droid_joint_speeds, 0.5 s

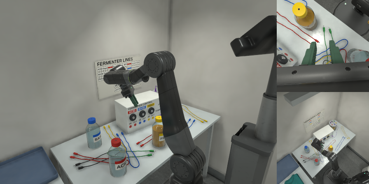R joints -4 28 72 -16 101 142, 495 -96 1119, -33 -29 -90, -67 74 0, 27. Torso joints 430. Base. Camera -229 532 1537, 70 -63 -33, -68 -74 -3

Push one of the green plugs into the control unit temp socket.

[-0.03, 0.28, 0.31, -0.16, -0.28, 0.21, 0.75, 0.000, 0.000, 0.000, 0.000]
